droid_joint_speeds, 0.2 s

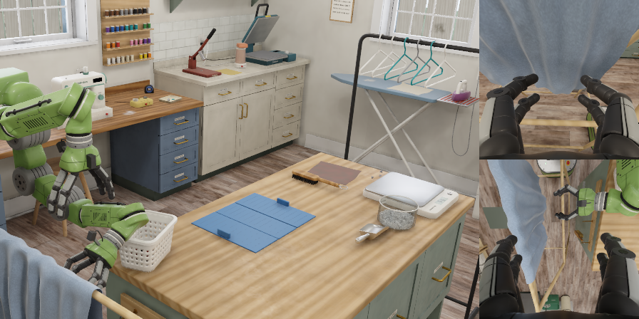R joints -21 119 -13 6 120 147 52, 638 16 1314, -1 0 -100, 0 100 0, 126, tips 18 -74 147, 18 74 147, -18 74 147, -18 -74 147. L joints 4 4 61 42 104 -124 56, 571 19 1035, 3 -86 -51, -100 -3 -1, 65, tips 18 41 147, 18 -41 147, -18 -41 147, -18 41 147. Torso joints 736. Camera 1706 -711 1924, -58 73 -36, 77 64 5

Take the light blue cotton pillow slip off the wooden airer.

[0.00, 0.00, 0.00, -0.01, 0.00, -0.01, 0.00, 0.00, 0.000, 0.000, 0.000, 0.000, 0.000, 0.000, 0.000, 0.000, 0.000, 0.000, 0.000, 0.000, 0.00, 0.01, 0.01, 0.02, -0.05, -0.06, 0.07, 0.48, 0.000, 0.000, 0.000, 0.000, 0.000, 0.000, 0.000, 0.000, 0.000, 0.000, 0.000, 0.000, 0.000]
